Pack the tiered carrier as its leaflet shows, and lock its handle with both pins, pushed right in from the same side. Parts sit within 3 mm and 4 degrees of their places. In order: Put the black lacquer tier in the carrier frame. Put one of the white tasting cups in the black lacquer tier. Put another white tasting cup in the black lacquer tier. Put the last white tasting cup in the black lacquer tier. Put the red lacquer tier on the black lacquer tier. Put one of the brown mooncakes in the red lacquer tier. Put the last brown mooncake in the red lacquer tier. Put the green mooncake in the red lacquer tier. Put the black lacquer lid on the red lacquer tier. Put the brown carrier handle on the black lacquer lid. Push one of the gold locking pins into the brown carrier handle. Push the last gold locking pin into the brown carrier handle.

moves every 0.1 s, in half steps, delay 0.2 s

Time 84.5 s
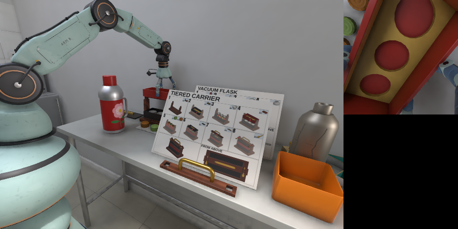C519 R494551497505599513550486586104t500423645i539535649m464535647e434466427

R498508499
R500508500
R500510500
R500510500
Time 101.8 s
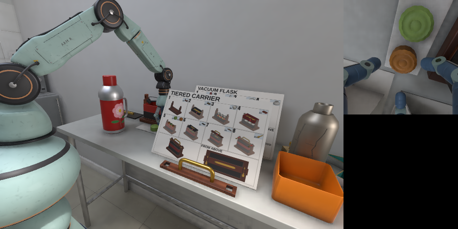C519 R497587454505599488570505572065t500460646i535520646m465520646e442468421

R500520500t500500501i500501500m500500501
Ri501501500
Rt500501500
Rt500506499i496498500m505497500
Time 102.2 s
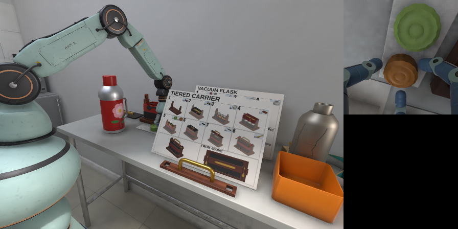C519 R497595454505599488570505572060t500461647i533519647m467519647e444472423

Rt500506499
Rt500506500m505497500
Rt500505500i496498500m505497500
Rt500502500i496497500m505497500
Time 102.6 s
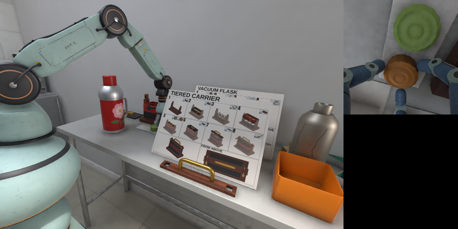C519 R497595454506599488570505572052t500467646i530518646m471517647e444472423

Ri499499499m502499499
Rt500505498i495497498m506496497
Rt500509497i491495497m510494496
Rt500510497i489493497m512493496
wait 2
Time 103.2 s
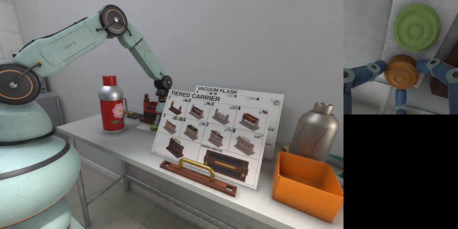C519 R497595454506599488570505572048t500469646i529517646m473516646e444472423

Ri489494496
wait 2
R500476500
R498452499500504500500
R489428503503522499500
R479418509505542499500
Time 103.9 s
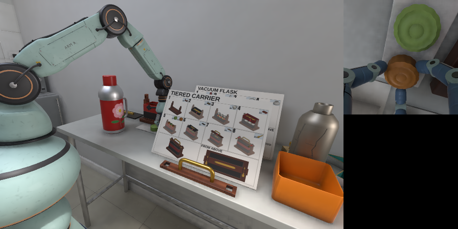C519 R497594454506599488570505572047t500469646i528517646m473515647e443471423

R470422515505556499500
R462434517505564499500
R459444518506564501500
R461448519506564501500
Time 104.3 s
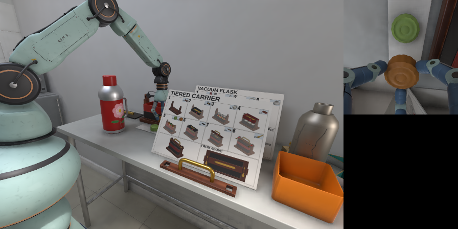C519 R493577456504599491587501550047t500469646i528517646m473515647e437461419

R463452520504566500500
R466454522504566500500
R469458526503564502500
R470460531505566503500
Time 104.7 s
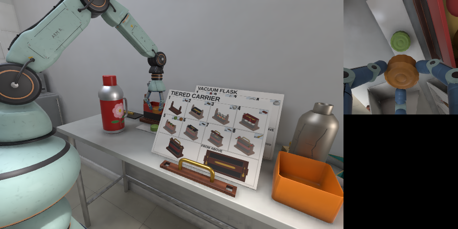C519 R484566460500600494600500504047t500469646i528517646m473515647e430455416

R475464536503564502500
R479470541502564504500i490493496
R482476547501564505500
R486480552501566505500
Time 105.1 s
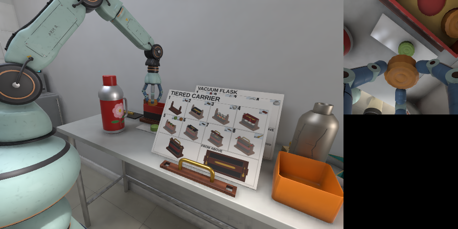C519 R478557467497600498590502456047t500469646i528517646m473515647e425452415

R492486558500566504500
R496492560500564504500
R500496564501564505500
R502500568501566505500
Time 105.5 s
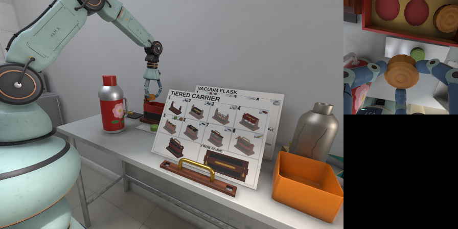C519 R474553478492600501559505419047t500469646i528516646m474515647e426454419

R502506573499564506500
R503518575498562508500
R503550559499550506500
R501580538500536504500
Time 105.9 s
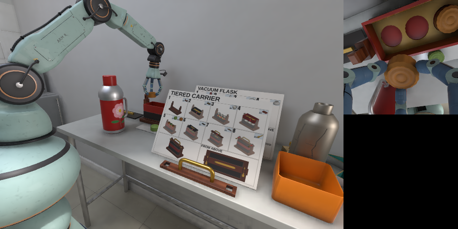C519 R474553493489599504514506401047t500469646i528516646m474515647e429462427

R500582516502520501500
R500564504
R500534500
hold
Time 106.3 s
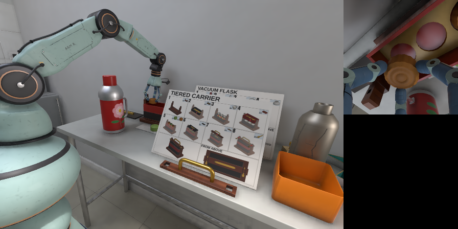C519 R475567502487599506486505401047t500469646i528516646m474515647e433473434

hold
hold
hold
R500506500497498501500
R499514502
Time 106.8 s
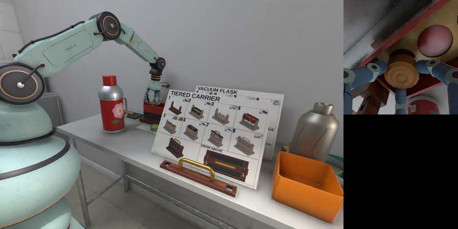C519 R475571502487599507485505401047t500469646i528516646m474515647e433474435

R499518502
R499516502
R500508500
hold
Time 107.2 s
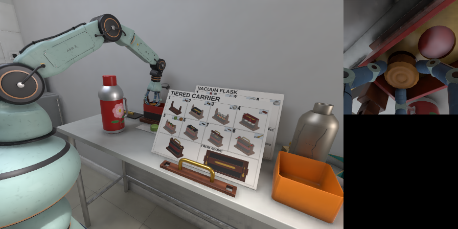C519 R474573503487599506486504401047t500469646i528516646m474515647e434476436

hold
R500500500t500504499i495496499m505497499
Rt500499500i499500500m501500500
Rt500498500i501501500m499501500
Rt500499500
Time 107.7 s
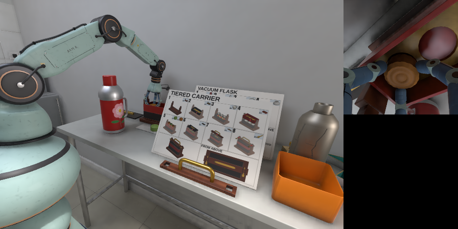C519 R474574503487599506486504401047t500469646i528517646m473516647e434476436

R500498500t500499500i501501500m499501500
Rt500499500i502501500m498501500
R500496500t500496500i503501500m495503500
R500492500i502501500
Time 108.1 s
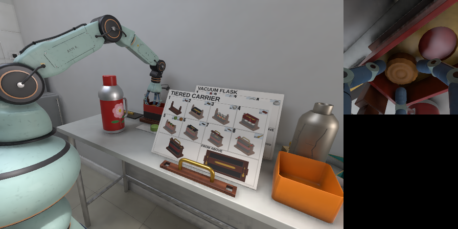C519 R474574503487599506486504401050t500467647i529517646m473516647e434476436

R500488500t500497500
R500484500t500498500
R500476500
R500466500i501500500
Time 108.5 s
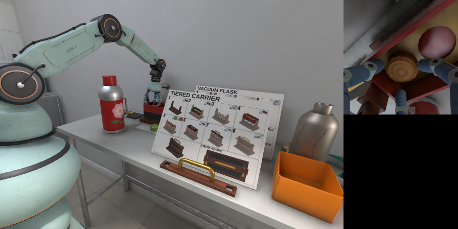C519 R474573503487599506486504401057t500464647i532518646m468519647e434476436

R500458500
R500454500
R500464500
R500484500497500501500
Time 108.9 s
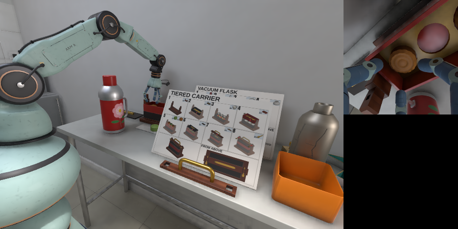C519 R474566503487599506486504401059t500463647i532518646m468519647e433473434

R500496500
R500500500
hold
R504502486503500499500t500496500i503502500m497501500
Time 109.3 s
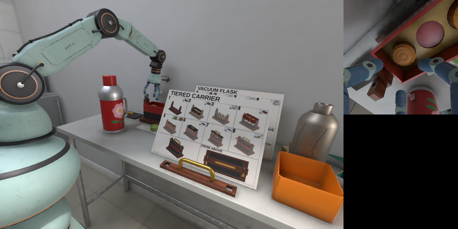C519 R474561503487599505486503401059t500463647i532518646m468519647e432472434

R511502460504500498500
R517504431506502494500t500497500
R522508406509504492500
R521516392511504488500
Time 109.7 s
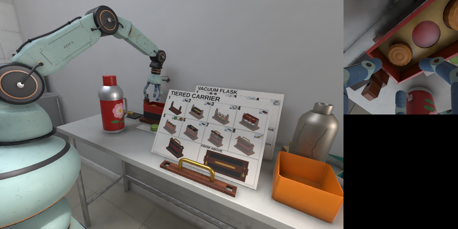C519 R476561499487599507486505401063t500460647i534520646m466520647e432469431

R518524388512504486500
R514538395514504487500
R509556404514502487500
R505568427509502489500
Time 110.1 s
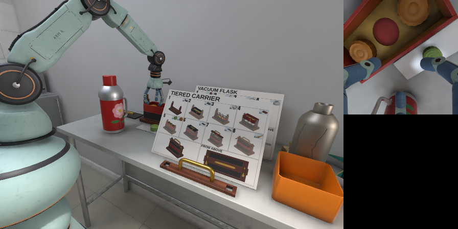C519 R481566475497599517484516403065t500459647i535520646m465520647e429453415

R501570462504502493500
R501556487
R500526496
hold
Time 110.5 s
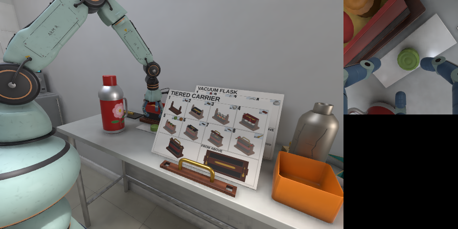C519 R482578462504597523483523404065t500459647i535520646m465520647e431453412

R500498500
hold
R501512503
R499528502
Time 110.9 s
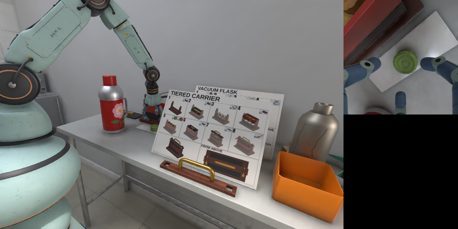C519 R482581461504597523483523404065t500459647i535520646m465520647e433455413

R499544502t500502500i498499500m503499500
R500556500t500506499i493496499m508496498
R500554500t500502500i498499500m503499500
R500544500t500505499i494496499m506496499
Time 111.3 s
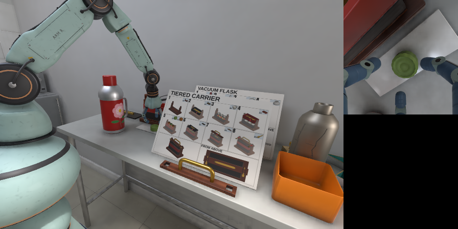C519 R482587462504597523483523404065t500459647i535520646m465520647e435458415

R500526500t500499501i502501501m497501501
R500512500
hold
hold
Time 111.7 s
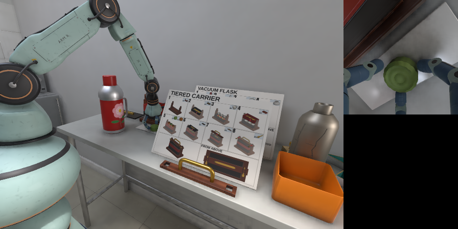C519 R482596462504597522483523404054t500464646i530517646m470517646e439463419

Rt500506500i495497500m505498500
Ri495497500m505498500
Rt500506500m505498500
Rt500506500i495497500m505497500
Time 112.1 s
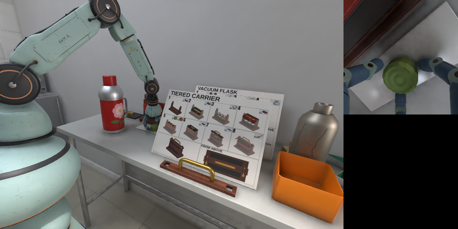C519 R482596462504597523483523404055t500465647i531518647m469518647e439463419

Rt500501500i495497500m500499500
Rt500503499i496498499m503497499
Rt500507497i493496497m508495497
Rt500511496i489494495m513493495
hold
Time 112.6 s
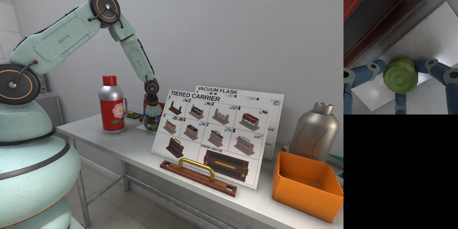C519 R482596462504597523483523404049t500467647i527516647m471517647e439463419

hold
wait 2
R500474500
R500444500499502502500
R499414502499506502500
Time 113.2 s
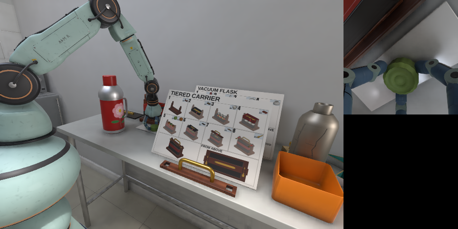C519 R482596462504597523483523404047t500469646i527516646m472517646e439463419

R501392505499512502500
R504376516497518501500
R506378529497522501500
R512392555499524502500
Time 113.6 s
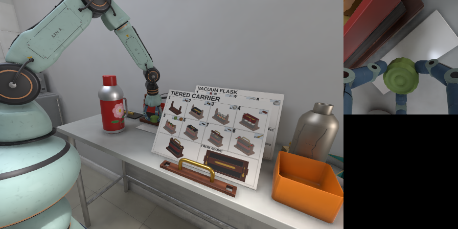C519 R482579462504597522479523405047t500469646i527516646m472517646e432454413

R518412582499526502500
R521452607499524502500
R524492618500522500500
R520544597500516500500
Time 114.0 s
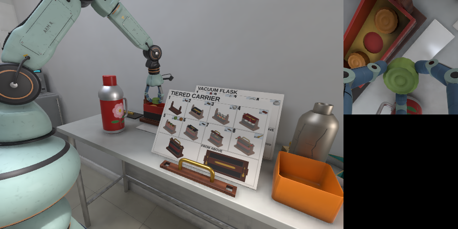C519 R485556474507598520462522410047t500469646i527516646m472517646e425449411

R512582563500512500500
R505586528
R500570507
R500538500
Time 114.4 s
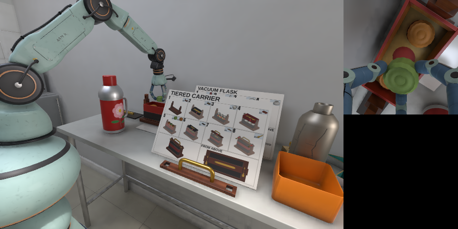C519 R489565494509598518450520416047t500469646i527516646m472517646e432464426

R499514497
hold
hold
R502508501
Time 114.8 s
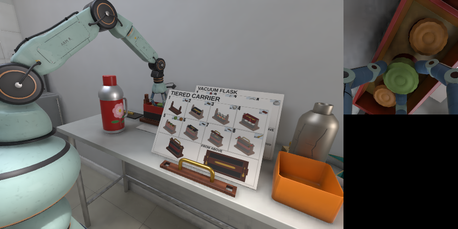C519 R489572495509598518450520416047t500469646i527516646m472517646e433466428

R502516501
R500520500
R500518500
R500516500
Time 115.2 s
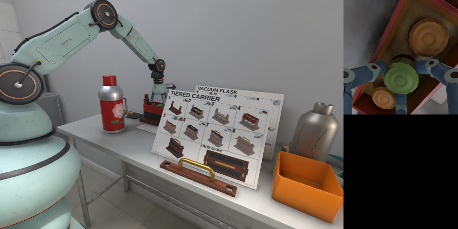C519 R489574494509598519450521416047t500469646i527516646m472517646e433466428

R500514500
hold
Rm511491496
R498502499
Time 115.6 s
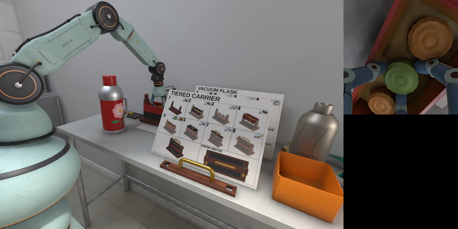C519 R489577494509598519450521416047t500469646i527516646m472517646e434468429

R498500496
R498500496
hold
R500500500
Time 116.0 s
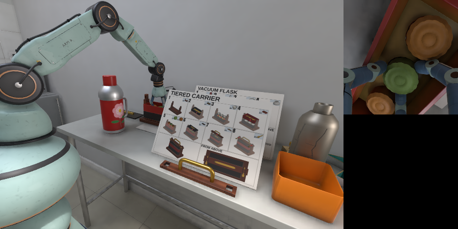C519 R489577494509598519450521416047t500469646i527516646m472516646e434468429

R501502503
hold
Rt500507498i492495497m509495497
Rt500502499i497498499m503498499
Rt500499500i501501500m499500500
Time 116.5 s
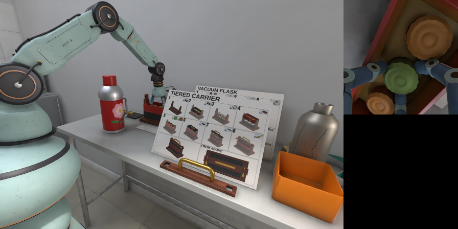C519 R489578494509598519450521416047t500469646i527516646m472517646e434468429

R500500500t500497500i503502500m497501500
R500498500t500499500i501501500m499500500
R500496500t500498500i502502500m497501500
R500492500t500496500i503502500m496502500
R500486500
R500478500m499501500
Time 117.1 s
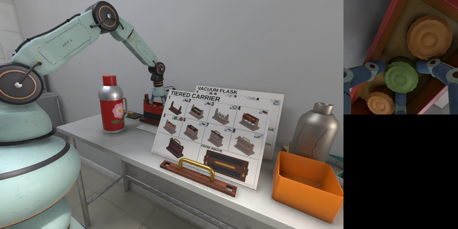C519 R489577494509598519450521416051t500466646i528517646m470517646e434467429

R500470500t500498500
R500462500
R501456498i501500500
R501456498
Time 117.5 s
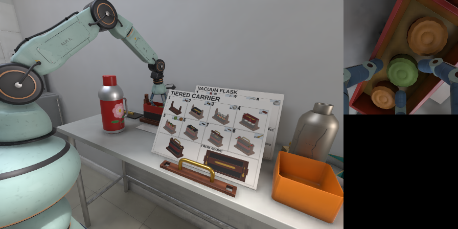C519 R488573494509598519450521416058t500463646i531519646m467519646e433465427

R500472500
hold
hold
R500500500
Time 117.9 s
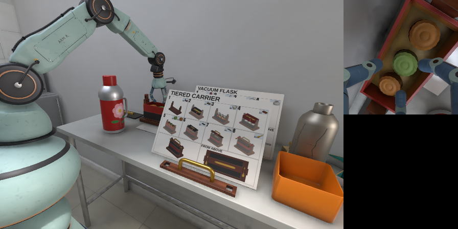C519 R489564494509598519450521416059t500462646i532519646m468519646e431462425

hold
R490492501498492499500
R471480502498480496500
R452468503496466495500
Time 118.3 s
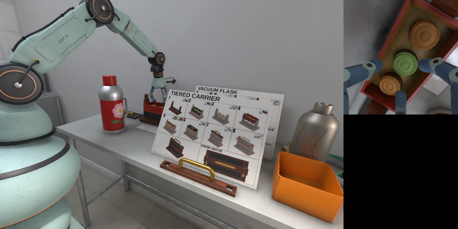C519 R488564494509598519451521415059t500462646i532519646m468519646e431462425

R441460503492450493500
R438458503491442492500
R440460504491438492500
R440462507491434492500t500510500i492495500m504498500
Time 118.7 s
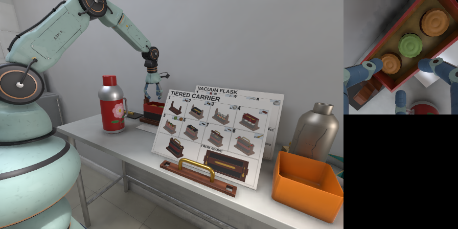C519 R478557495509598517479519404059t500462646i532519646m468519646e425457423

R442468508491434492500
R445474512490434494500t500505500i497498500m504498500
R448480514491436495500t500503500i497498500m504498500
R449486517491434495500m504498500
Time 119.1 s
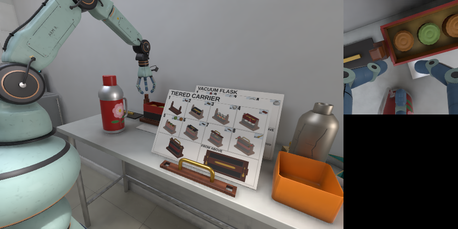C519 R465549496507599515528512405046t500471646i526515646m471517646e417451421

R447492520491434495500m504498500
R450498527493436496500t500502499i497499499m503498499
R454504529493436496500t500506498i493496498m507496498
R457512531493434496500t500501500i499499500m501499500
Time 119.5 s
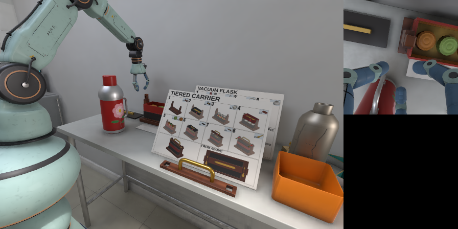C519 R453547500505599511570504429041t500472646i524514646m475515646e412450422

R460518533493434496500t500503499i496497499m504497499
R464524535492434498500t500496501i504502501m497501501
R467528534494434499500t500497501i503502501m498501501
R470532536496434500500
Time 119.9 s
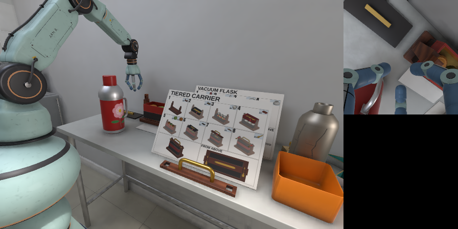C519 R444549507504600508596498471033t500475645i521512645m478513645e410453427

R474536538494434499500
R474540541494434499500
R474540541496436500500
R472542541496434500500
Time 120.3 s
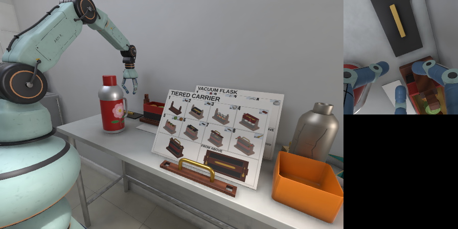C519 R437558516502600504596497527039t500472646i524514646m476514646e409462437

R471546543497434501500
R472554544497436501500
R474564541497436501500
R480570530497448501500
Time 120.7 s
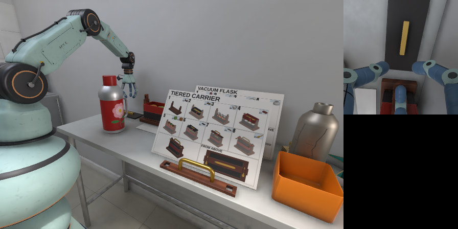C519 R431567523500600502576498565039t500472646i524514646m476514646e408469444

R489570519499466502500
R496550507500486500500
R500524500500496500500
hold
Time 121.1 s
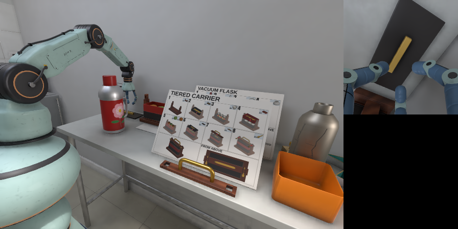C519 R428581529499600500551501586039t500472646i524514646m476514646e408481452

R500500500
hold
R500514500
R500540500502500501500
R500558500
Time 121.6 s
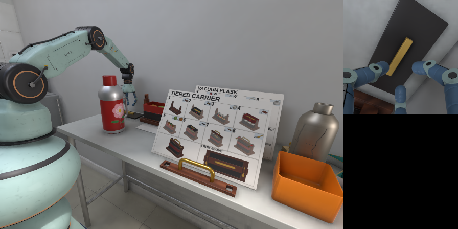C519 R428583529499600500550500586039t500472646i524514646m476514646e408483453

R502558501
R502544501
R500524500
R500512500
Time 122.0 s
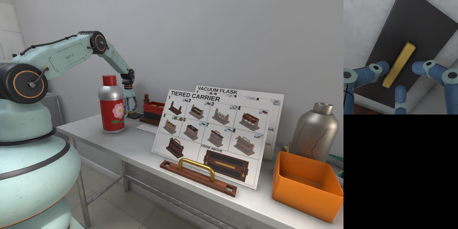C519 R428593529499600500550500586039t500472646i524514646m476514646e409488455

hold
hold
Rt500506500i496498500m505497500
Rt500512500i490494500m510494500
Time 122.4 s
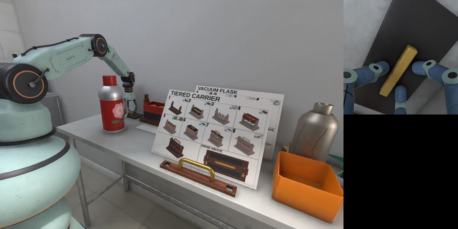C519 R428597529499600501550500586039t500472646i524514646m476514646e409490456

Rt500512500m510494500
Rt500512500i490494500m511494500
Rt500502499i498499499m502499499
Rt500506496i494496496m507495495
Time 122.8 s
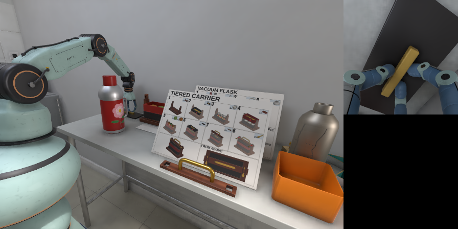C519 R428597529499600501550500586021t500482647i516509647m484509647e409490456

Rt500511493i488491492m511491491
Rt500514493i487490491m513490491
Rt500515493i489490493m510490493
Rt500516492i495491496m506490496
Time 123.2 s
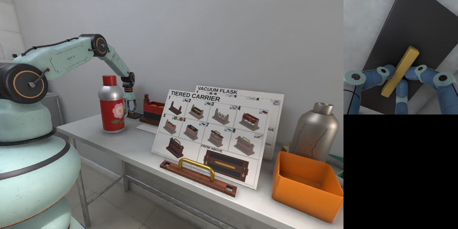C519 R428597529499600501550500586012t500483646i510508644m491508644e409490456

Rt500515493i497491497m504490497
Ri497490497m503490497
hold
Ri497489496m502489496
